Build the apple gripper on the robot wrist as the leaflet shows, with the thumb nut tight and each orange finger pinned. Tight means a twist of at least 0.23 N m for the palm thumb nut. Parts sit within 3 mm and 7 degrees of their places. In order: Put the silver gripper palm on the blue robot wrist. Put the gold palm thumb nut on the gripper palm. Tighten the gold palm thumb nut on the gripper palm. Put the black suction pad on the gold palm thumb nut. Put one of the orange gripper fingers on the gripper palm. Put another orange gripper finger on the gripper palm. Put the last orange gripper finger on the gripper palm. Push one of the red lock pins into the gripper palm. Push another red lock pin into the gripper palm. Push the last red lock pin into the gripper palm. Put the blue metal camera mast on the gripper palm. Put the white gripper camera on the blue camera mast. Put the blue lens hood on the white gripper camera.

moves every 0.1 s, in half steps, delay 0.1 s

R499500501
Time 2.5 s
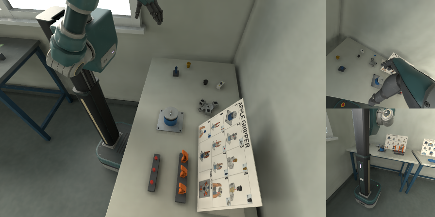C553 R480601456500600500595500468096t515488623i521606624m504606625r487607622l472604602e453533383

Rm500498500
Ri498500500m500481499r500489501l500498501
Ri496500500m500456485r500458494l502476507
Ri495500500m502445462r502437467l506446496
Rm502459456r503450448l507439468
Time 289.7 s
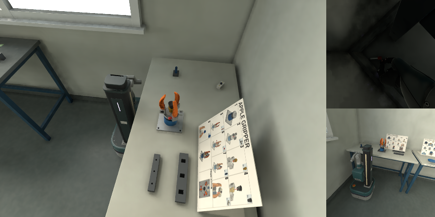C553 R604902551512561578517576438000t533578595i529610622m505540564r490538559l478538554e538844469

R504498501507500501500
R503498500504500501500
hold
hold
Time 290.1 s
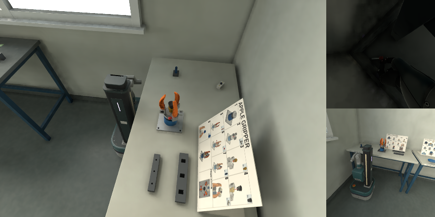C553 R605902551512557581517579442000t533578595i529610622m505540564r490538559l478538554e537844468

hold
hold
Ri500501499
R499500501
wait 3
R500498500
R501498499499500499500
hold
R504496498
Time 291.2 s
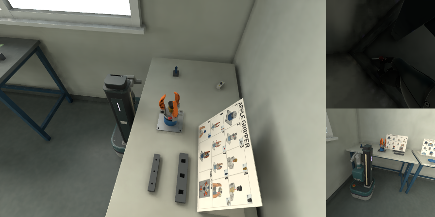C553 R605902551512558581517579441000t533578595i529610621m505540564r490538559l478538554e537844468

R504496498499500499500
R504496498
R504496496499500499500
R504496496499500499500
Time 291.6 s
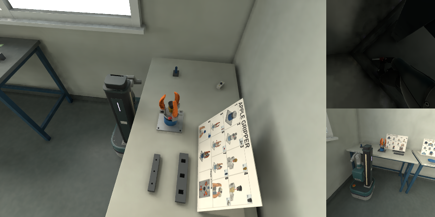C553 R606902551512558580518578440000t533578595i529610621m505540564r490538559l478538554e538843469

R503498497499500499500i500500501
R501498499499500499500
R503498497
R501498499499500499500i500499500
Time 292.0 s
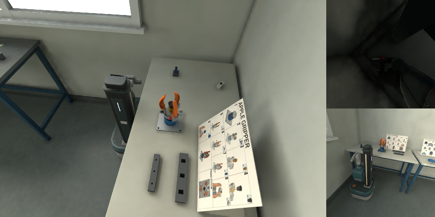C553 R607902550512559580518577439000t533578595i529611622m505540564r490538559l478538554e538843469

hold
hold
hold
hold
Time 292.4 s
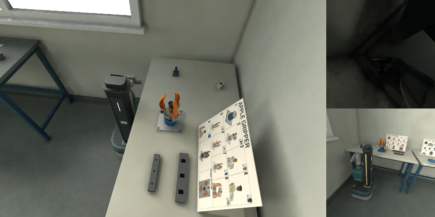C553 R607902550513560579518577439000t533578595i529610622m505540564r490538559l478538554e538843469

R496484502500502500500
R489468503500504500500
R486448501503506500500
R484436497503508500500
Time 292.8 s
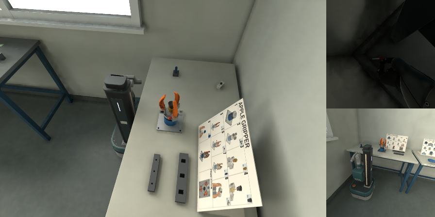C553 R605898550514560579517577439000t533578595i529610621m505540564r490538559l478538554e538843466

R484428491501508501500
R484426488
R481426488497498503500e516478476
R474426490496494504500e517474478
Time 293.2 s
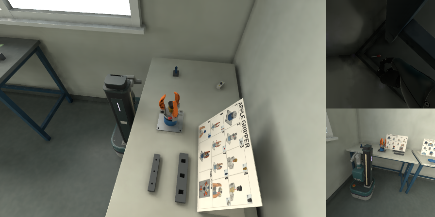C553 R603884548518559579514578439000t533578595i529610621m505540564r490538559l478538554e539841462

R469428486496492502500
R466430481497492500500
R466432478500494497500
R465436477503496494500
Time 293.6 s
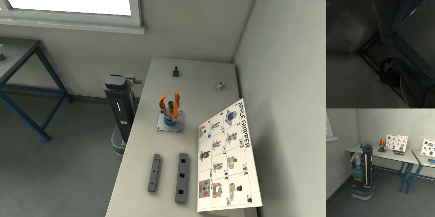C553 R595867545513562578516576437000t533578595i529610621m505540564r490538559l478538554e542836455

R463440472504496493500
R463444467504498490500
R462452455504498490500e479510457
R462462447504498493500e472514451
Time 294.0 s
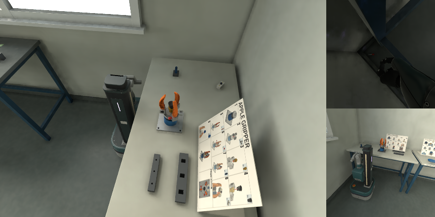C553 R587854538516559579523576439000t533578595i529610621m505540564r490538559l478538554e539838447

R463472440502500491500e465518450
R464482438502500491500e457524449
R465496437502500491500e449526446
R464508435501502490500e439528443
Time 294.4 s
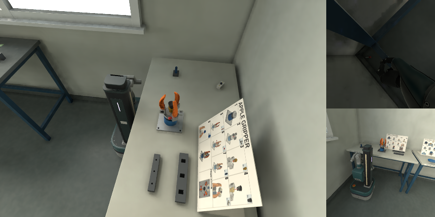C553 R579849525519556581528576441000t533578595i529610621m505540564r490538559l478538554e529842435

R464520438502502489500e431526442
R467524444502500489500e429522445
R472524453500500492500e435516453
R477520463501500493500e446510465
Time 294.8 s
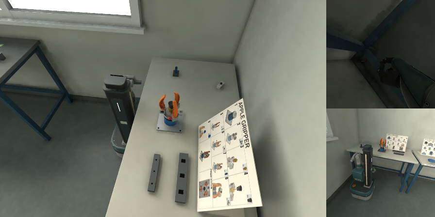C553 R572853512524553581533574441000t533578595i529610621m505540564r490538559l478538554e515847424

R484514475e462506474
R489510485500500497500
R494504495
hold
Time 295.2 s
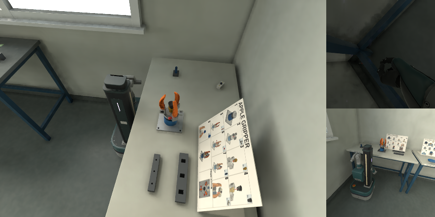C553 R569856507526552581535573442000t533578595i529610621m505540564r490538559l478538554e509848420

R500500500
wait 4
Rt504503499i500506497m500499505r500499501
Rt514510496i499515492m500504534r500497516l501497504
Rt520516490i499527482m499546561r498520552l497504531
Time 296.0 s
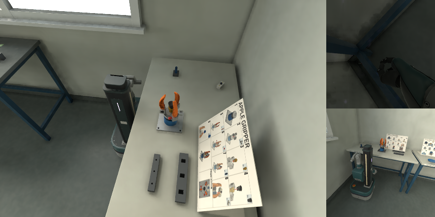C553 R569856507526552581535573442000t536579595i529613620m505539568r490537560l478538554e509848420

Rt517520483i498526480m499605538r493575556l488539550
Rt509518482i499517485m499602506r493606521l485580530
Ri499508492r495586487l485580499
Rt500504495i500502497m500518487r499530486l491539488
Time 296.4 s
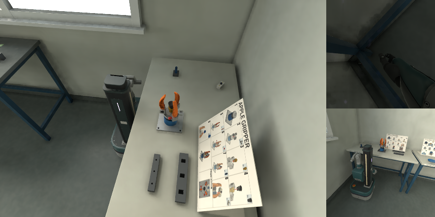C553 R569856507526552581535573442025t556603575i527643598m504643611r483634608l463607599e509848420

Rt501499501i499494505m500505495r500504496l498510492
Rt503497502i498470515m500485508r501489507l500498501
Rt506495503i497450511m501457512r502470509l502485507
Rt506494503i498454501m501446503r503452504l505465506
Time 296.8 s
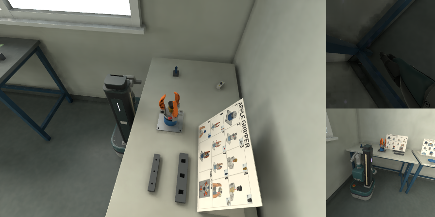C553 R569856507526552581535573442004t559601577i525612612m504628618r484625612l462612594e509848420

Rt505495503i498468492m501457494r503455495l505462500
Rt503497502i499486494m500479493r501475493l504472493
Rm500492497
Rr500496498l501495497
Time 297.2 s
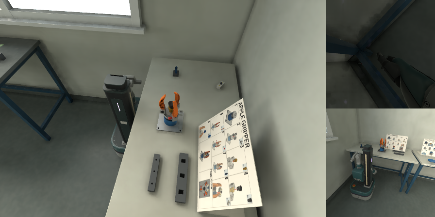C553 R569856507526552581535573442000t564596580i523581605m505585612r487581608l468571593e509848420

Rl500497498
R501502499
R507506495496502496500
R515512492492502491500
R522520490489502485500
